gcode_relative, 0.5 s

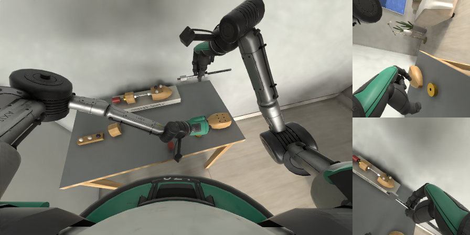R 473 -81 1101, 0 1 -100, 97 25 0, 3, tips 16 35 125, 23 53 125, 7 51 125, -10 43 56, -22 42 51. L 378 -115 870, 60 -19 -78, 4 98 -20, 42, tips 15 -8 124, 15 -85 125, 7 -44 74, -10 -40 66, -22 -39 60. Base. Head 0 54. Camera 88 0 1391, 55 0 -83, 0 -100 0

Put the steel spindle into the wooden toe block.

T1 G91 G1 X3.6 Y-13.0 Z10.6 A0.0 B0.0 C0.0 S0.1
T2 G91 G1 X18.0 Y-21.1 Z11.9 A-13.6 B17.2 C19.3 S42.1
